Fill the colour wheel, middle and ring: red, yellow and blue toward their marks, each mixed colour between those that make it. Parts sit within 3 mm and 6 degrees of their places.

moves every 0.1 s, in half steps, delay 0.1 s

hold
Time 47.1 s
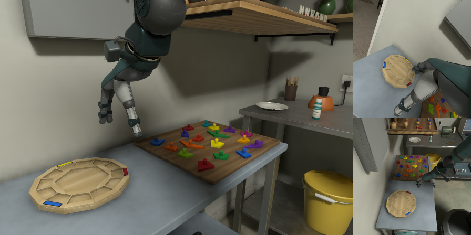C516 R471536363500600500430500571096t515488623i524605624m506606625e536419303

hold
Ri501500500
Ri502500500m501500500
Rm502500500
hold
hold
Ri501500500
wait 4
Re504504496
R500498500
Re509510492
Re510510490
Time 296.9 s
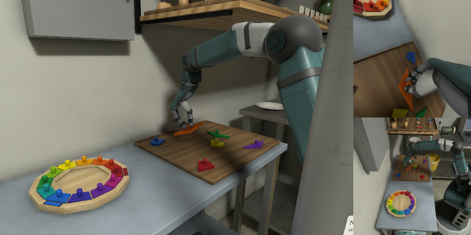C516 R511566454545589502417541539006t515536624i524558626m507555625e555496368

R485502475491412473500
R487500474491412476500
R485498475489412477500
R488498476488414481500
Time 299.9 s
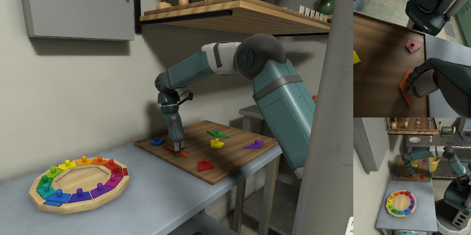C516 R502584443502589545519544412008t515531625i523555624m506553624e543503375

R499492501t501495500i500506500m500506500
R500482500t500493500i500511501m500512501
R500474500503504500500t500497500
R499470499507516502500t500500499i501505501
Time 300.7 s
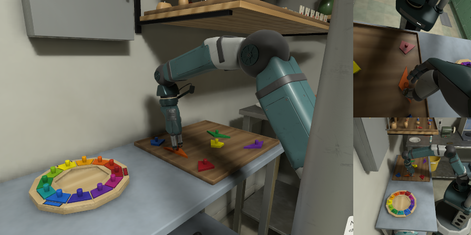C516 R502578444513585552495553415025t515527624i524566626m506567625e546500371

R496502501524588514500
R494500503522590518500
R497500503520590522500
R498498504518592525500
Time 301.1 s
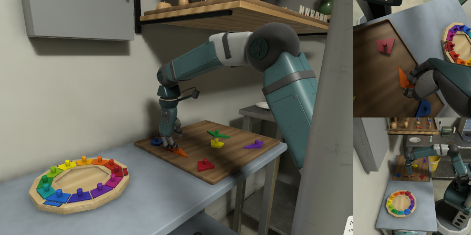C516 R502578444537579549444561444024t515527624i524566626m506567625e549497367

R500500503513592529500
R500498506512592533500
R500498506509592536500
R501498504507590540500
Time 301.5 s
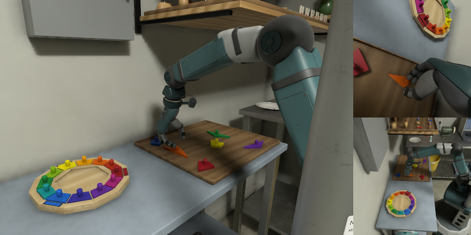C516 R502578444546584529413549498024t515527624i524566626m506567625e553495363

R504498504506590541500
R506496503504588545500
R504496504501586548500
R506498503501578548500
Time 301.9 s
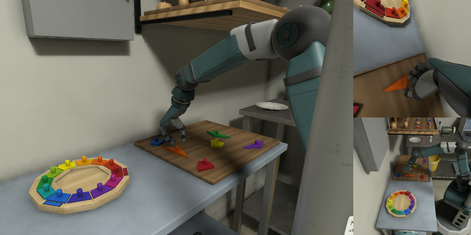C516 R502578445533594509416525548024t515527624i524566626m506567625e557492359

R507498502500566544500
R506500500500546533500
R504500502499528520500
R501500501498514510500
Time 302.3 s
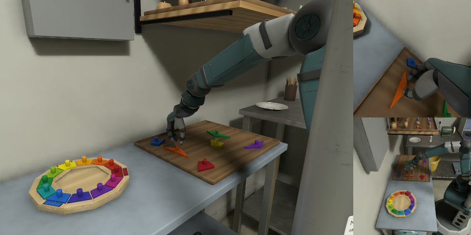C516 R502577445504600499445503583024t515527624i524566626m506567625e562490353

hold
R500500500500500500500
hold
R501504501
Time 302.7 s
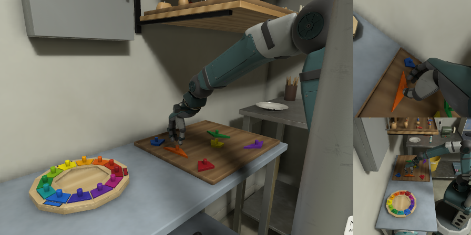C516 R502577445501600498448502586024t515527624i524566626m506567625e562490353

R503516500
R503530500
R500532500
R499526499
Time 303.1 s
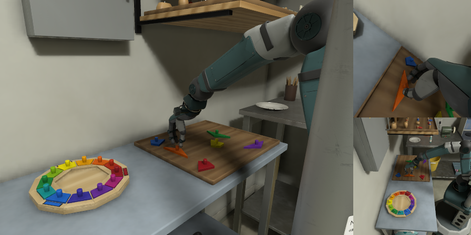C516 R503581445501600498448502585024t515527624i524566626m506567625e561490355

R499514499
hold
hold
Rt500505500i500494500m500495500
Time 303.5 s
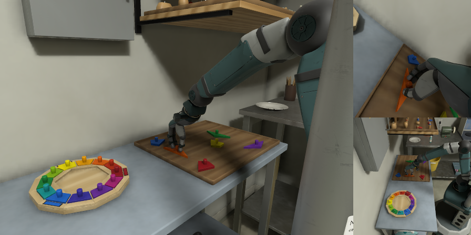C516 R502584445501600498448502585024t515527624i524566626m506567625e561491356

hold
Ri500494500m500495500
Rt500504500i500494500m500495500
Rt499504500i500494500m500495500
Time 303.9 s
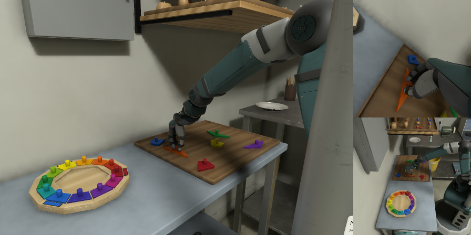C516 R502584445501600498448502585013t516532624i524559626m506561625e561491356

Rt499504500i500494500m500495500
Rt500504500i499494500m500495500
Rt500501499i499498499m500499499
Rt501504498i499497498m500498498
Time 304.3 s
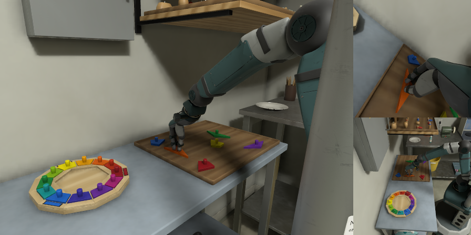C516 R502584445501600498448502585006t515534625i524554627m506557626e561491355

Ri499498498
Rt501508499i500499499m500496499
Rt500507499i501502500
hold
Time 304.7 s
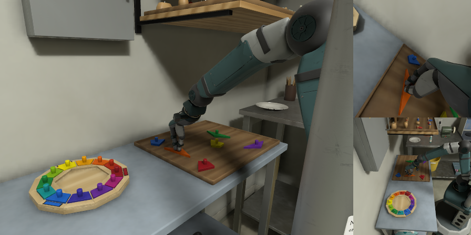C516 R502584445501600498448502585003t516535625i523548625m507557626e561491355

R500500500
R500498500
R500492500
R500482500
R500470500
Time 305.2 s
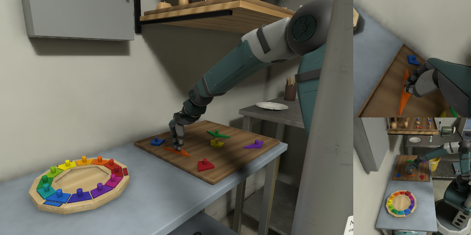C516 R502583445501600498448502585003t516535625i523548625m507557626e561490355

R501460499
R501456499
R501462499
R500478500
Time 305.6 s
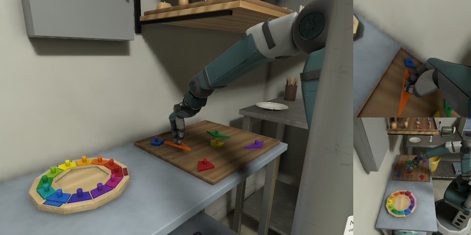C516 R503575444501600499448502585003t516535625i523548625m507557626e563490352

hold
Rt498506498
R500500500
hold
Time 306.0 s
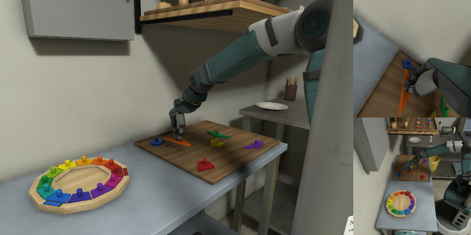C516 R503573444501600498448502585003t515535625i523548625m507557626e563489352

R493496496500498500500
R482494489500496500500
R460494475501492501500
R434496458500486503500
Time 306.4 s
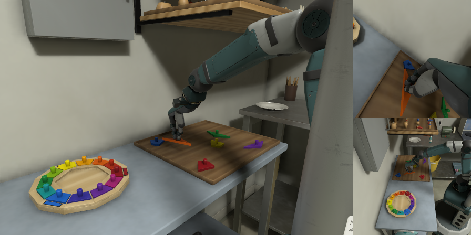C516 R501573443501600498447502585003t514535624i523548625m507557626e563489351

R403498440500480503500
R379500429498476504500
R368500420498474504500
R366498415498474504500
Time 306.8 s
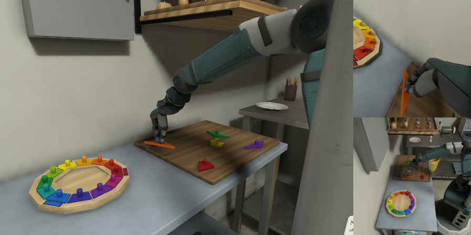C516 R484572433499600498436501577003t514535624i523548625m507557626e559490351

R363498415497474506500
R360500414497476506500
R370504422496478504500
R385508429497482503500
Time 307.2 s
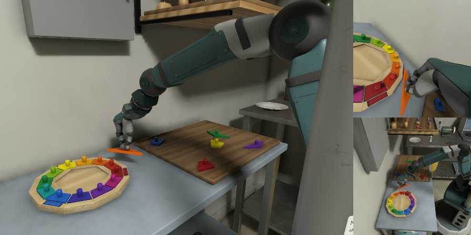C516 R457572417498600497424500565003t514535624i523548625m507557626e550492353

R411516446498486504500
R439522461500490503500
R468522478
R485516490
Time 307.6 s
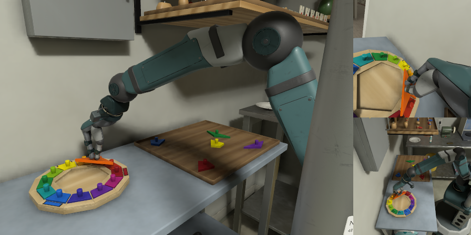C516 R438576406497600495417500556003t514535624i523548625m507558626e539497354

R496508496
hold
hold
hold
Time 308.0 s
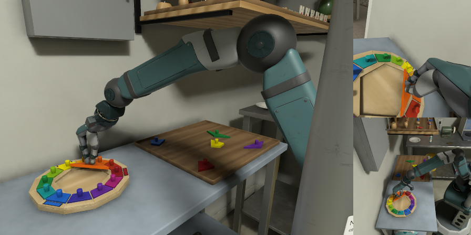C516 R437577405496600495417500555003t514535624i523548625m507558626e538497354

R503508500496508504500
R504516502490516507500
R504520502
R503518503
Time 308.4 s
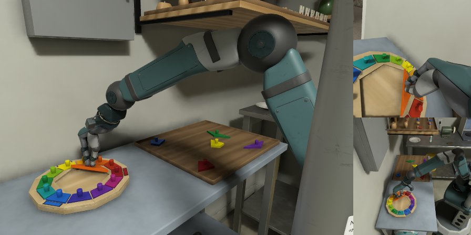C516 R437580405493599491421500561003t514535624i523548625m507558626e538497355

R503514506500502500500
R504510510
R504506510500502500500
R505504509
